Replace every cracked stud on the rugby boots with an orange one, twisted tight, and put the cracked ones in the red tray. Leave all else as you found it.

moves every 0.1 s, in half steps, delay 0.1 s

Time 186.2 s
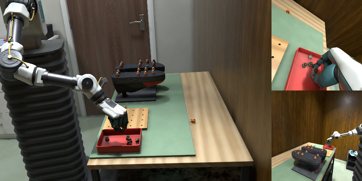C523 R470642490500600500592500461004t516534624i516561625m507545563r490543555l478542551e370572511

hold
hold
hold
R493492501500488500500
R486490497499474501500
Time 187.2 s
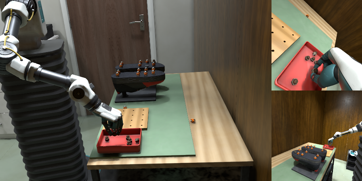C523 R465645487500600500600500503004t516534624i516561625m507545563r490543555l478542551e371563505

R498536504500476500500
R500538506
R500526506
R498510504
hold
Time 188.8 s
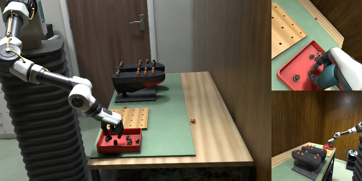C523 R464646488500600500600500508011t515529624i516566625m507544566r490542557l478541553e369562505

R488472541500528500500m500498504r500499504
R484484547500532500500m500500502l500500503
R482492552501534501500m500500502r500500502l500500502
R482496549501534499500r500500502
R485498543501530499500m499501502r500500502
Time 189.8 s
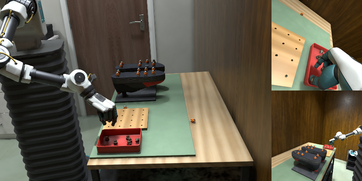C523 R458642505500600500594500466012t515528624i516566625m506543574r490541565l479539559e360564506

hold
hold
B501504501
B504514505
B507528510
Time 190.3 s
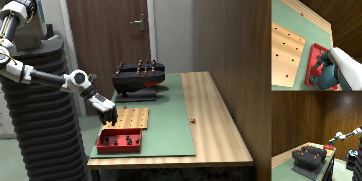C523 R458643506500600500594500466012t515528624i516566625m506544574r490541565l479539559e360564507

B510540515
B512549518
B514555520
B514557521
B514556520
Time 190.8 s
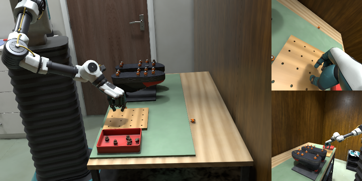C523 R468642540500600500596500472012t515528624i516566625m506544574r490541565l479539559e368565531

R500500494 B512550518
B510541515
B507529511
B504516506
hold
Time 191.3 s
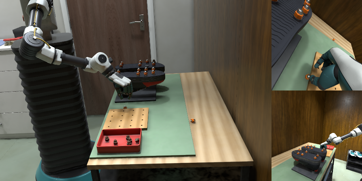C523 R474642570500600499597500478012t515528624i516566625m506544574r490541565l479539559e376565558

hold
hold
hold
hold
hold
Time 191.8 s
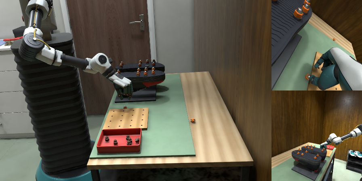C523 R474642568500600500597500478012t515528624i516566625m506544574r490541565l479539559e376565558

hold
hold
hold
hold
hold
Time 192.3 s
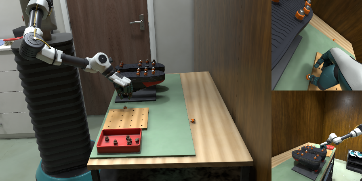C523 R474642569500600500597500478012t515528624i516566625m506544574r490541565l479539559e376564558

hold
R496514498
R492532494
R492542491
R493542493
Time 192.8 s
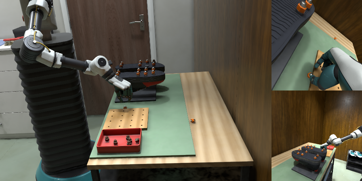C523 R473648568500600500597500478012t515528624i516566625m506544574r490541565l479539559e374571562

R496536496
R499526501
R500516503
R500508503
hold
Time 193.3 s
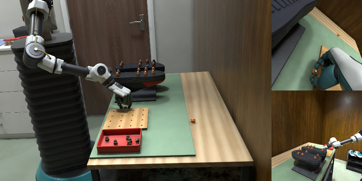C523 R472655567500600500598500478012t515528624i516566625m506544574r490541565l479539559e373577567

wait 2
Rt500504500i500495500
hold
Ri500495500
Rt499503500i500495500
R500484500i500496499
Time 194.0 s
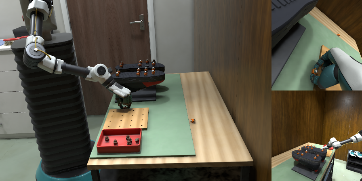C523 R472655567500600500597500478007t515531624i516562626m506544574r490541565l479539559e373577567

R501460501t500508498i501492497m500500497r500500498l500500498
R518434508500488500500t502512496i502488495r500500497
R546418521500468500500t502513496i502489496m500500497l501500497
R568406530500454500500t502514496i502487496m500500497r500500497
R578402535500448500500t502515496m500500497r500500497l501500498
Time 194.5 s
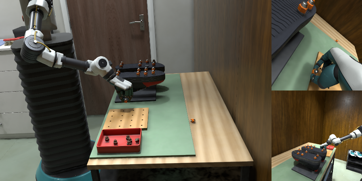C523 R476644568500600500599500488005t515531624i516560625m506544571r490541563l479539557e377566559

R579402536499446501500m500500497l500500498
R572408537499448501500m500500497r500500497l500500498
R566414543500446500500i502486495m500500497l500500498
R560424551501444501500
R556432565501440501500m500500497r500501498l500501498
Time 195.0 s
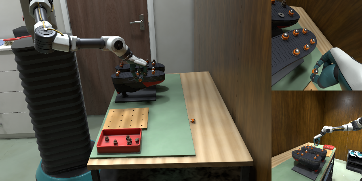C523 R498618578500600499592500539005t515532624i516560625m506544566r490540559l479540553e399562561

R552442580500434500500
R547450593500428497500
R538460604500426500500m500501498r499501499l500501499
R526472609500426500500
R512484608500426500500
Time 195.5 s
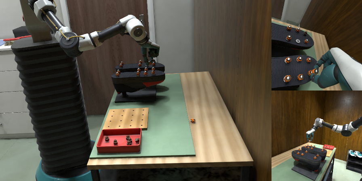C523 R510606601500600500552500586005t515532624i516560625m506545563r490542557l478541551e425572588

R495492602499426499500r500501499
R480502597499428499500
R469512588500432500500
R467516568500446500500
R472512547500462500500
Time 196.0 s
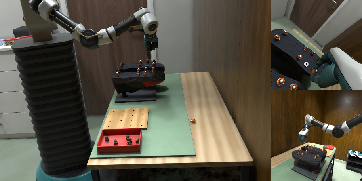C523 R508607624500600500495500600005t515532624i516560625m506545562r490543556l478541551e435572606

R482510525499478501500
R490506509
R496502504500498500500
hold
hold
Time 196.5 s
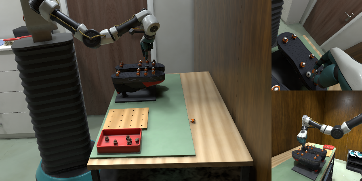C523 R505610631500600500476500597005t515532624i516560625m506545562r490543556l478541551e436574613

hold
hold
R496496501
hold
R494496500
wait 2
R499496501
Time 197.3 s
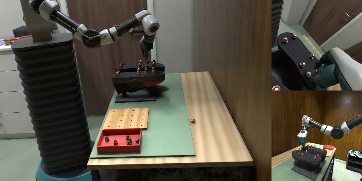C523 R504610631500600500476500597005t515532624i516560625m506545562r490543556l478541551e436574612

R499498501500498500500
R500506503500490500500
R500518503500480500500
R500524506500476500500
R500526506500478500500
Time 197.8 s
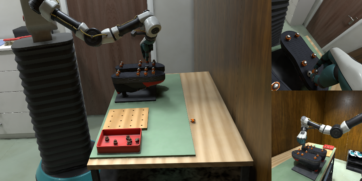C523 R505613631500600500467499594005t515532624i516560625m506545562r490543556l478541551e438572615

R498522504499482499500
R497518503499486499500
R496512501
R497508500
R497506500
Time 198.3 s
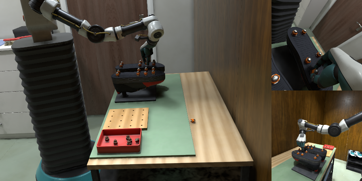C523 R505619631500600500456500590005t515532624i516560625m506545562r490543556l478541551e441569620

hold
R496498501
hold
hold
R499496501
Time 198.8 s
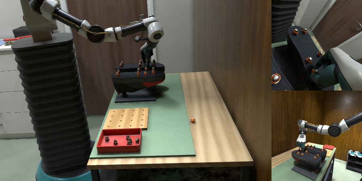C523 R505620631500600500456500590005t516533624i516560625m506545562r490543556l478541551e441569620

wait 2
Rt500508498i501492498
R499494501t500501500i500499500
R499496501t500498500i500502500
R500498503t500496500i500504500
Rt500496500
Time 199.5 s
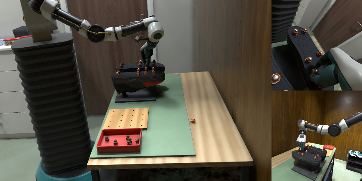C523 R505620631500600500456500590008t516531624i515563626m506545562r490543556l478541551e442568620

hold
Ri500502500m500499504r500500503l500500502
Rr500499504l500499503
Rt499500500m500499508r500498507l501498506
Rm500500505
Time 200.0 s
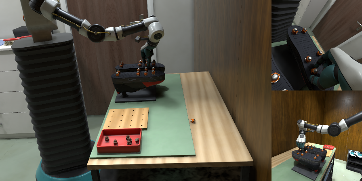C523 R506620632500600500456500590012t516528624i515566626m506544565r490542558l478541553e442568620

Rm500500504r500500504l500500503
Rt500505500i500494500m500500505r500500504l500500503
hold
Rt500505500i500493500
Rt500501500
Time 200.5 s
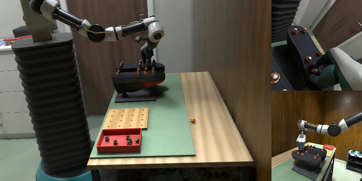C523 R506620631500600500456500590007t515531625i515563626m507544574r490541566l478539559e442568620

Rt501511496i502487495m500500498r500500499l500500499
Rt502523491i504476490m500500497r500500497l500500497
Rt503531487i506470485m500500497l501500497
Rm500500497r500500497
R496496501500510500500i506470485m500500497r500500497l501501498
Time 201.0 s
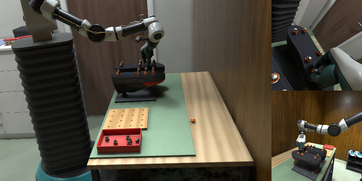C523 R506620632500600500456500590004t515533624i516560625m507544572r490540564l479539557e442568620

R496496501500528500500m500500497l501501498
R497496500500548500500m500500497r500500497l500500498
R497498500499566499500t505530487m500500497r500500497l500500498
R497496500500576500500
R496496501501580499500m500500497r500501497l500501498
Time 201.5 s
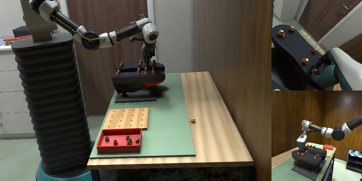C523 R506620631500600499501501600004t513533624i516560625m507544567r490540559l479540553e431579611

R497496500501580499500
R497496503500580500500m500500497l500501498
R497496503500580500500
R497496503499582499500t506530487i505471486m500501498r499501499l500501499
R497496503499582499500
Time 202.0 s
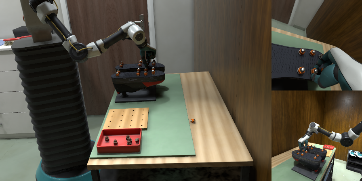C523 R506620631499600500567501574004t513533624i516560625m507544563r490542557l478542551e415590605

R497496503499582499500
R497496503500582500500
R497496503500582500500t508530487r500501499
R497496503499582499500
R497496503499582499500
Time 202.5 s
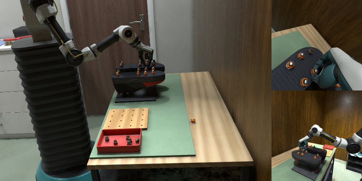C523 R506620631499600501598500517004t513533624i517560626m507545562r490542556l478542551e408597615

R497496503497582500500
R497496503499582501500
R498496504499582501500
R498496504497582500500
R498496504497582500500
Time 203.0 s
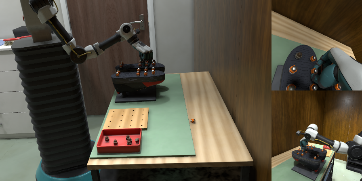C523 R505620631500600501580500440004t514533624i517560626m507545562r490543556l478542551e409597638

R500496503499580501500t509530487
R500496503499578501500
R500496503499576501500
R500496503500572500500
R500496503500568500500
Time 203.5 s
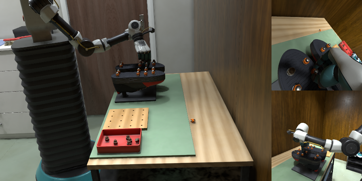C523 R505620631500600501530500404004t512533624i517559625m507545562r490543556l478542551e418591645

R500496503499562501500
R499494501499556501500t514530486
R497494503499548501500
R497494503500540500500t517530486
R499494501500530500500
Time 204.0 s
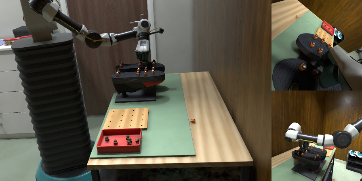C523 R506621631500600500477500403003t509534623i518559625m507545562r490543556l478542551e431579649

R499494501501522501500
R499494501501514501500t519530486
R500494503500508500500
hold
Rt521530486
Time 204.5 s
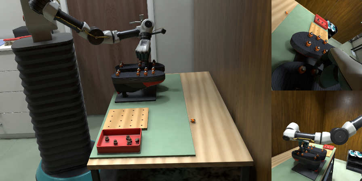C523 R505621631500600500466500406003t508534623i518559625m507545562r490543556l478542551e434576649

hold
Rt516524491i502478490
R499494501t505508498i500492498
R499490501500498500500t498499500i500501500
R499478501500486500500t499497500i500503500
R501464507500472500500t500496499i500504499
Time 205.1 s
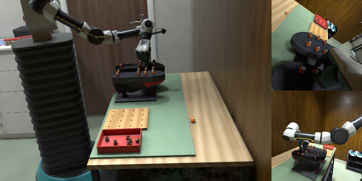C523 R506620631500600500468500405006t508532624i518561626m507545562r490543556l478542551e433577649

R516450526500464500500t503494500i498506499m500499505r500498504l500498504
R536444546500464500500t505496501i498504500m500498507r500499504l500499503
R543460553500484500500t505498501i498502500m499499508r500498507l501498506
R542482549500508500500m499500506l500500503
R530494535500516500500i499500500m500500505r500500504l500500503
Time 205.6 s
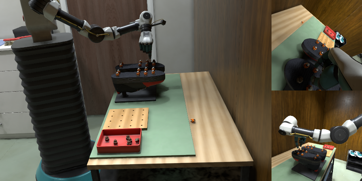C523 R512610639500600500491500400013t513527624i516566625m507543569r490541560l478540555e436572653

R513494520500512500500t501500500m500500502r500500502l500500502
R501496507m500500502r500500502
Rr500500502
Rl501500501
Rr500500501
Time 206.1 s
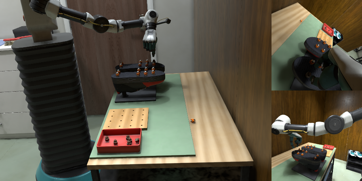C523 R517609643500600500482500402013t514527624i515567625m506543574r490540566l478540558e442561656

Rl501499501
hold
hold
R496510501500498500500
R494526503500496500500
R494534503500496500500
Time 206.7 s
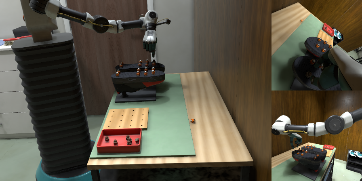C523 R517612643499600500484500401013t514527624i515567625m506543574r490540566l479539560e441562656

R496534504501496499500
R497528503
R496522501
R497510500499500499500
R496504501
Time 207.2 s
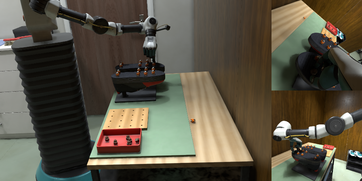C523 R516620644500600501485501401013t514527624i515567625m506543574r490540566l479539560e441563656

R497500503
hold
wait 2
Rt501504500i500496500
hold
Rt500504500i500495500
